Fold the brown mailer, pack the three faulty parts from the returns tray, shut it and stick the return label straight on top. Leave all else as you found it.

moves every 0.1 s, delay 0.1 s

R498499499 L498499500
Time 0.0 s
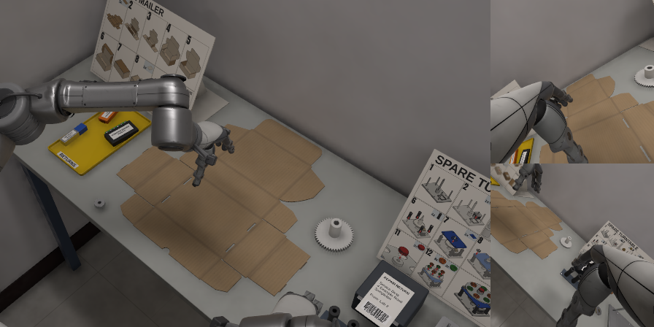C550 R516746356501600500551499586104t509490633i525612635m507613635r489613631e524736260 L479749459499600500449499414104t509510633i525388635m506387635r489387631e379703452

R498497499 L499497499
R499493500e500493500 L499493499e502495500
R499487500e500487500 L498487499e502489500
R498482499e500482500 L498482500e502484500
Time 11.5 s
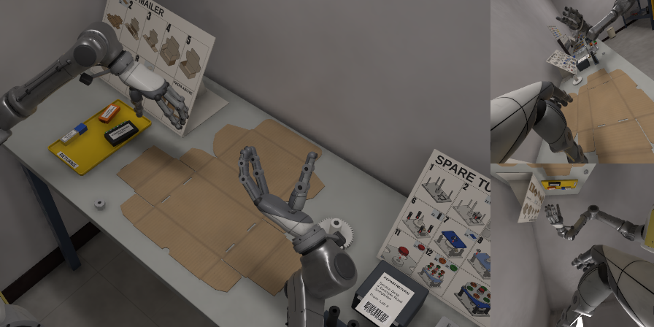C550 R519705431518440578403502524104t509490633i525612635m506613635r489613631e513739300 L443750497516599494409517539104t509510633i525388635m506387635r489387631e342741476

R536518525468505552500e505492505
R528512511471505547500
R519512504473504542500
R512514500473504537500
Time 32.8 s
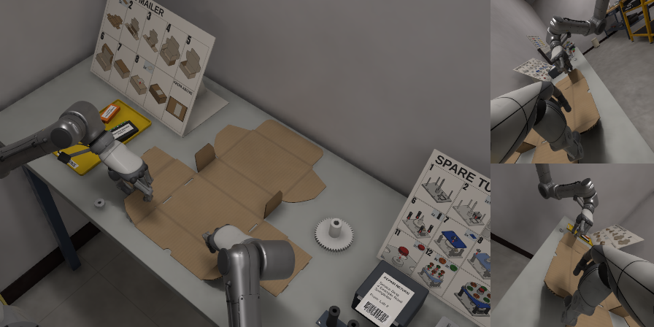C550 R482782416487598516437479575025t515523621i517581623m507547581r489543571e496764310 L431781460517598491416520551023t515476621i517419623m507453580r489457571e323765457

R510503490t501505500 L489503509t501496500
R509502491t500499501 L490502508t500502501
R503500496t499492502 Lt499508501
Rt498491501 Lt499509501
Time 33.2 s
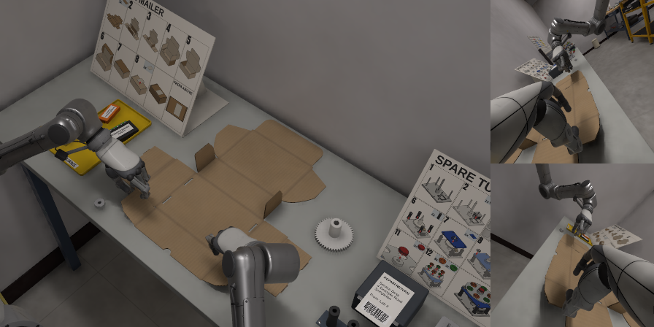C550 R485782413486598517438478575020t516527621i517581623m507547581r489543571e496764306 L428782463518598490416520551021t516473622i517419623m507453580r489457571e320764457

Rt499493501
hold
hold
hold
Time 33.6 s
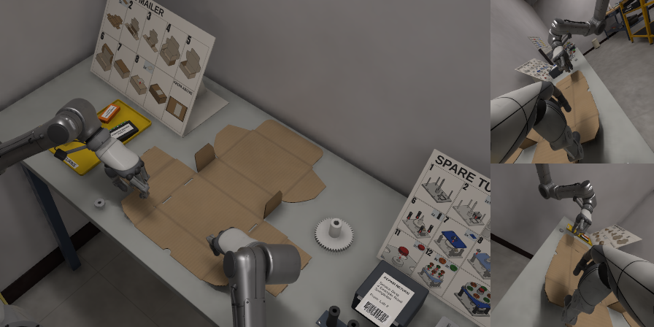C550 R485782414486598517438478575027t515521622i517581623m507547581r489543571e496764306 L428782463518598490416520551027t515479622i517419623m507453580r489457571e320764457

L500500500
hold
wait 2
R505509495502501501500 L494510504499500498500e496506493
R510520491503501502500 L489521508498500497500
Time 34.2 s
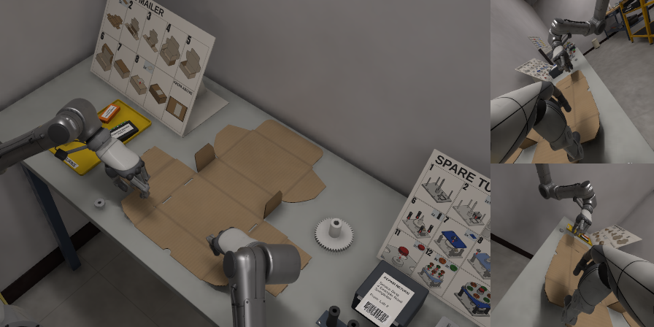C550 R486783414486597517438478575027t515521622i517581623m507547581r489543571e495764305 L428783463518598490416521551027t515479622i517419623m507453580r489457571e319765456

R507525492503500502500e489510492 L490525506498500497500
R501523497e489510498 L496523502499500498500
R490515508501500501500 L509514491
R481504517 L519502482
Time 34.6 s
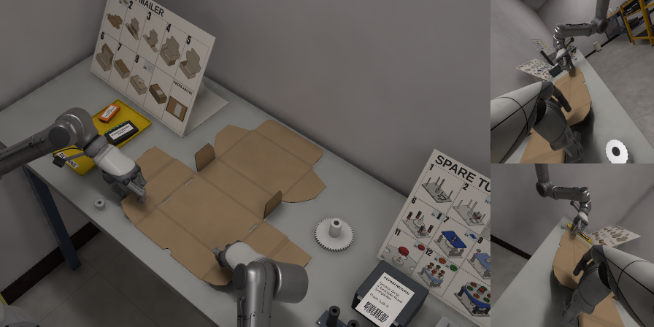C550 R488793412483596521439473574027t515521622i517581623m507547581r489543571e491769304 L426793465522597487417525550027t515479622i517419623m507453580r489457571e318769452

R480490517 L520488482
R483478513 L516478485500500499500
R482475513502500501500 L516475484499500497500
R479479516504500503500 L518479482498500495500
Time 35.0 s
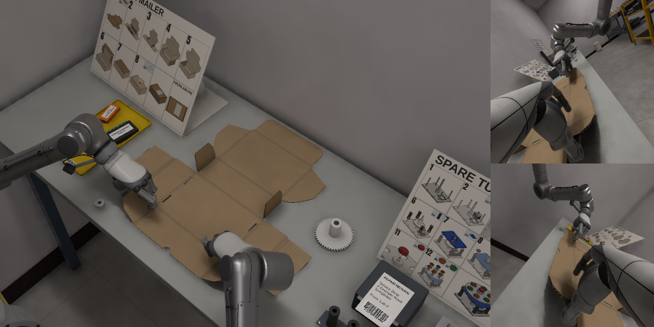C550 R479787420483596522439472574028t515520622i517581623m507547581r489543571e491769310 L435786457523596487418527550028t515481622i517419623m507453580r489457571e325769453

R476488518506500505500 L521487480496500493500
R476496519508500507500 L523496479495500491500e516514484
R477505518510500508500 L522505480493500489500t501495500
R479513514512500509500t501505499 L518513482492499487500t501494500
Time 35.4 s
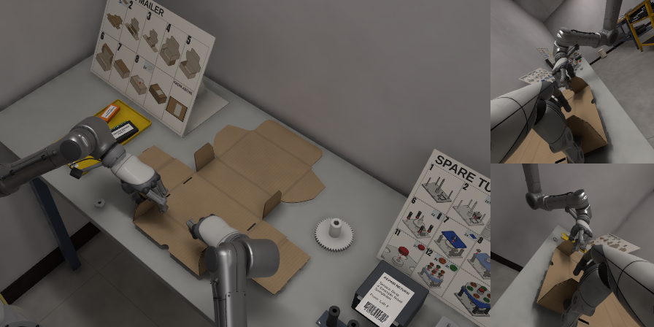C550 R470784428475592530442461571030t514517622i517581623m507547581r489543571e485774315 L444783449533592481421538548030t514482622i517419623m507453580r489457571e331775447

R484518509510500508500t501504499e473518499 L513518487493499488500
R490518506508501506500e478514499 L509519492495500491500
R495511503505501504500t500502500 L504512496
R499501499501500501500t500501501 L500502499
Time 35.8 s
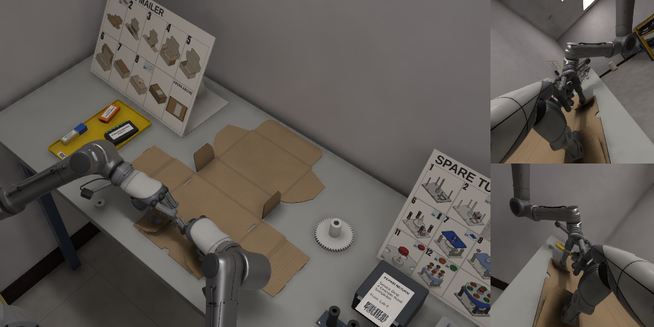C550 R463790432465583543447445565025t515522621i517580623m507547581r489543571e476780314 L450790445547584473428554544024t515477622i517420623m507453580r489457571e331779439

R505487495495500496500t500500501 L494488505503500505500t500501500
R513473490490500492500t500499501i500502500 L487474512506500511500t500502500
R520470484489500491500i500501500 L481471517508500513500t500502500
R525474481489500491500t500498500 L477475521508500512500
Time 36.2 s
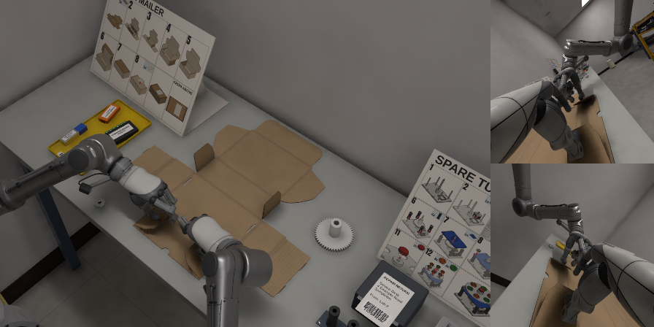C550 R469782428473591533443458570026t515522622i517582623m507547581r489543571e485773314 L445782450535591480422541547026t515478622i517419623m507453580r489457571e330773448

R531477482490500491500 L477478528507500511500t500501500e496476529
R536479485490500492500 L478480535506500511500e499474529
R540487489492499494500 L482486539504500509500
R543495491495499496500 L485494541503500506500
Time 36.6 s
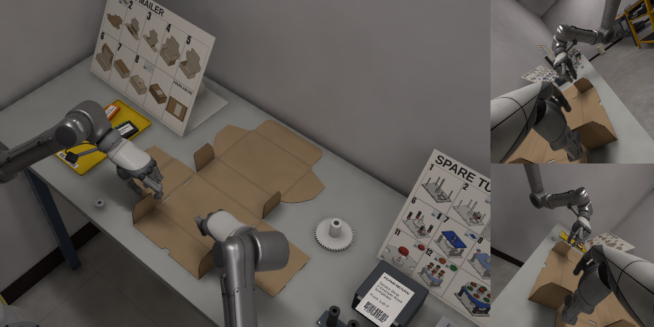C550 R483775421484596521439474575028t515521622i517582623m507547581r489543571e498762314 L436775462522597488417525550027t515479622i517419623m507453580r489457571e328763460

R544504493497500498500e511487502 L487504542502500503500
R544511495 L489511542
R545515496 L489515543501500501500
R546516495 L489515543
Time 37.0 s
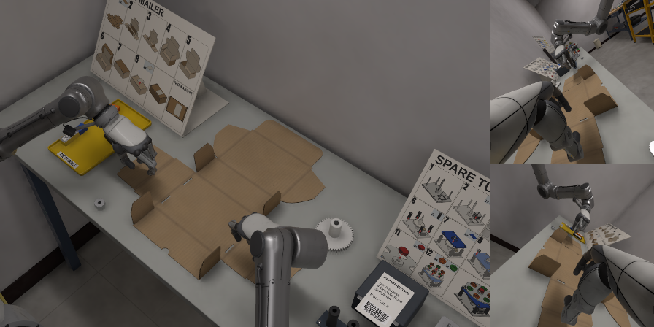C550 R503778419486598517438478575028t515520622i517582623m507547581r489543571e502757314 L431778481518598490416521550027t515479622i517419623m507453580r489457571e327757465

R546516495 L489515544
R541514495 L489513542
R524508497 L492507526
hold
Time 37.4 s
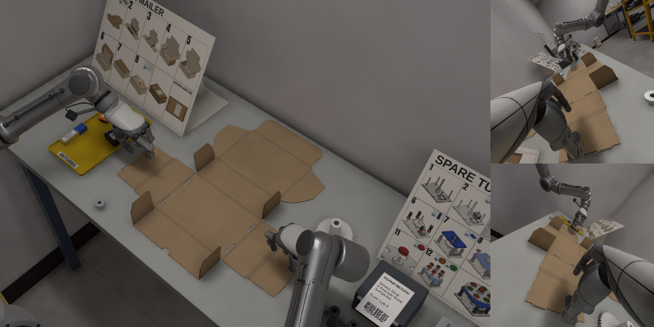C550 R522785417485597517438478575028t515520622i517582623m507547581r489543571e505753317 L426785500518598489416521550027t515479622i517419623m507453580r489457571e329753468

L499498499501500500500
L499498498
R499502499 L499502499
R498514500 L499515500
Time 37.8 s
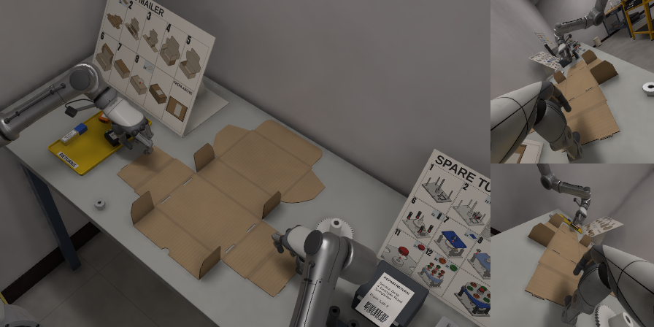C550 R522785417486598517438478575028t515520622i517582623m507547581r489543571e505753317 L426785500518598490416520551027t515479622i517419623m507453580r489457571e329753468

R496526499500501500500 L498526501500501500500
R496525498 L498524501
R498516498 L500516500
R498507499 L500507499
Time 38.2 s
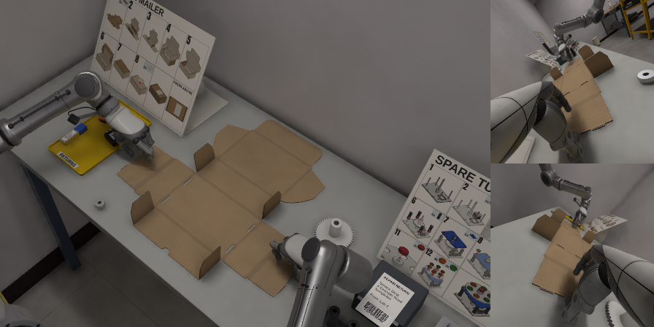C550 R521795417486598517439478576028t515520622i517582623m507547581r489543571e502757316 L426794501518598490417521551027t515479622i517419623m507453580r489457571e330756466

R498501501 L500502498
R496501503 L502500497
R495500504t500499501 L504500495
R494500505 L505500495t500501501
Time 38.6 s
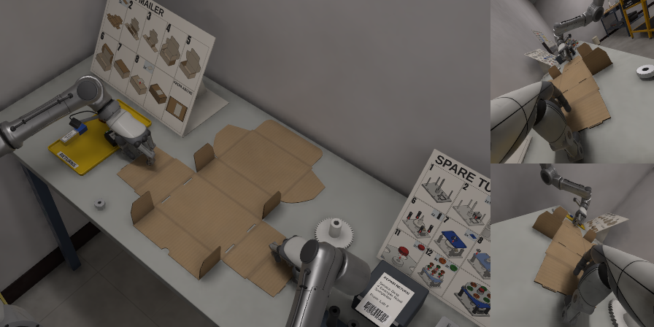C550 R520795417487598517439478576028t515521621i517582623m507547581r489543571e502757317 L427795500518598490417520551027t515479622i517419623m507453580r489457571e331756466

R494500505 L504500495
hold
L501501497
Rt501504501 Lt501497500
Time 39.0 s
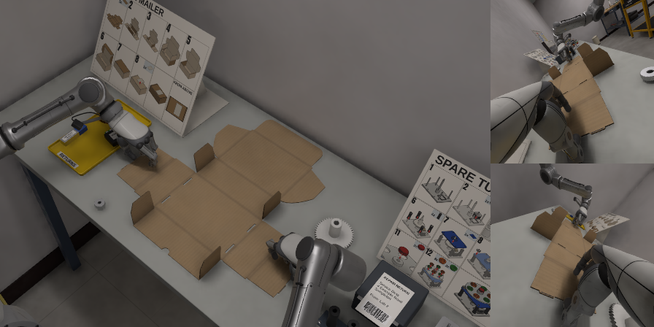C550 R519795419487598517439479576032t514517622i517582623m507547581r489543571e502758318 L428795499518598490416520551031t514483622i517419623m507453580r489457571e331757466

R498502501t501505501 Lt501496500
R498501501t501506501 Lt501495500
R498499501t501506501 L501499498t501494501
R499497501t501507501 L501497498
R499495501 L501494498t501493500
R498493501t501508500 L501492498
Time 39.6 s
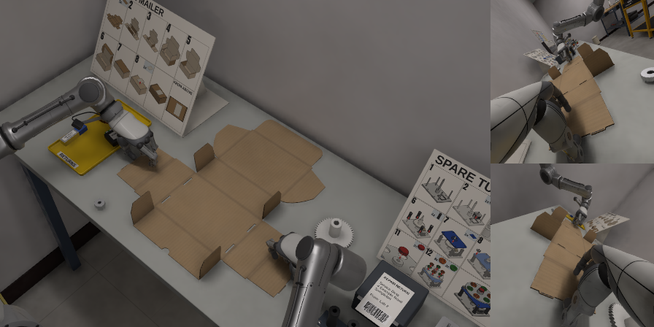C550 R519795419487598516439479576031t514517623i517582623m507547581r489543571e502757318 L428795499517598490416520551031t514483623i517419623m507453580r489457571e331756466

R497491500 L500491498t501492499
R497490501t502509498 L500491498t502491499
R497490502t502509498 L501490497
R497491502 L502490497t502491498
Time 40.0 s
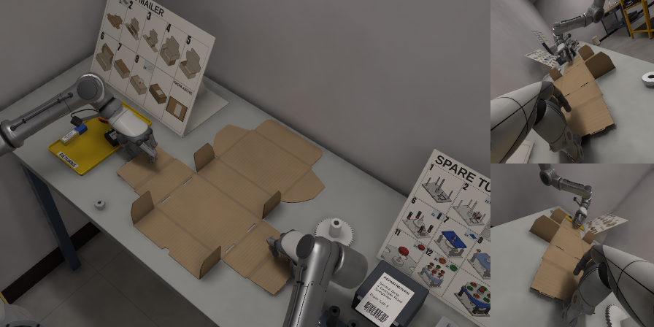C550 R519791419487598517439479576030t514518624i517582623m507547581r489543571e503756318 L428791499517598490416520551030t514483623i517419623m507453580r489457571e331755467

R497494502t502510498 L502494497t502490498
L502497498
Rt502510497 Lt502489498
hold
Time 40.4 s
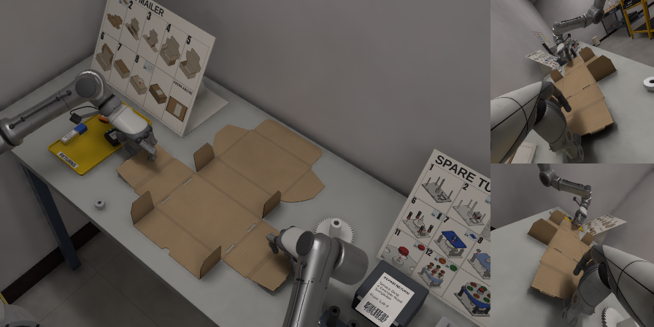C550 R519790419487598517439479576030t514519623i517582623m507547581r489543571e503756318 L428789499517598490417520551030t514482623i517419623m507453580r489457571e331755467

Rt502510498 Lt502489498
Rt502510498
R497499501 L502499497t502488498
R495494503t502511498 L504494495
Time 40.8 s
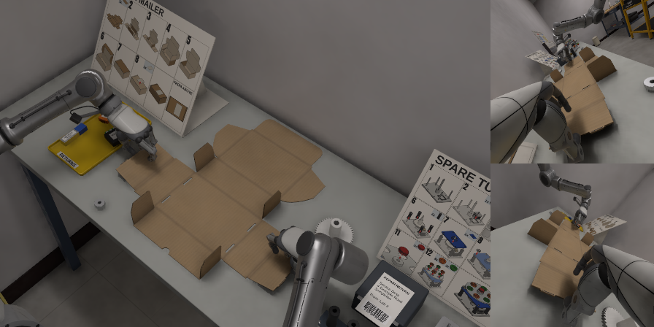C550 R519790419487598517439479576029t515519622i517582623m507547581r489543571e503756318 L428789499517598490416520551029t514482622i517419623m507453580r489457571e331755467

R492488505t502511499 L506488493
R490483507 L509484491t502487498
R488482509t502512499 L511483489
R486484510 L512485488t502487498
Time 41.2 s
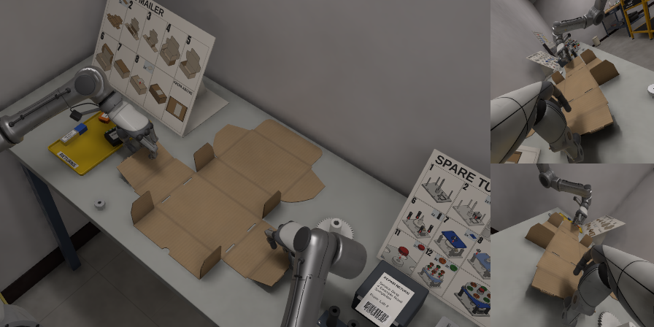C550 R517784421487598517439479576029t515519622i517582623m507547581r489543571e504754319 L430784497517598491416520551029t515481622i517419623m507453580r489457571e332753468

R486485511t502512499 L513486487
R488486509 L512486488
R491485505 L507485493t501494500
R501485493t499495501 L493486502t499505502
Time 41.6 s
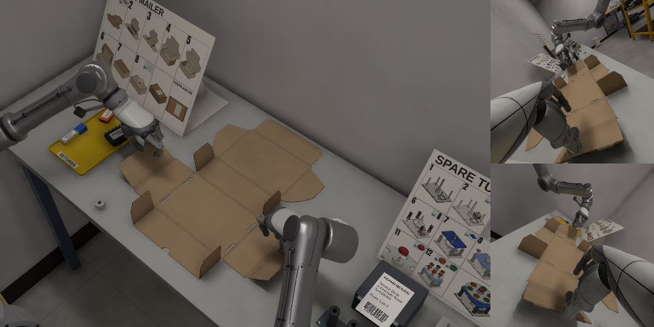C550 R513778425487598516439479576018t516530621i517582623m507547581r489543571e505753322 L435777493517598490417520551017t517470620i517419623m507453580r489457571e334752469

R508489481t498491501 L481489507t498510502
R494493484502500498500t498491501 L486492493502501498500
R472495494503499496500 L498495473504502497500
R461495499504498496500 L504495462504502497500t500502500
